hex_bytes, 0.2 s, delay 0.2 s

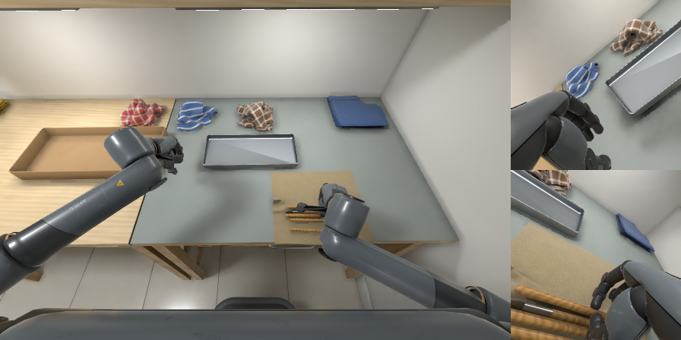R 204 604 291, 0 100 0, 32 0 95, 0, tips 18 35 107, 25 54 109, 6 45 65, -13 42 58. L -246 534 404, 0 100 0, 0 0 -100, 29, tips 17 -24 123, 26 -70 125, 6 -70 124, -13 -40 66. Base. Head 0 54. Camera 629, 0 81 58, 100 0 0

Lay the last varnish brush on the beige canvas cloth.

802802810800800800FFF800800800800800800800800800800800800800800800800800800B19800800800800800800800800800800800800800800800800800
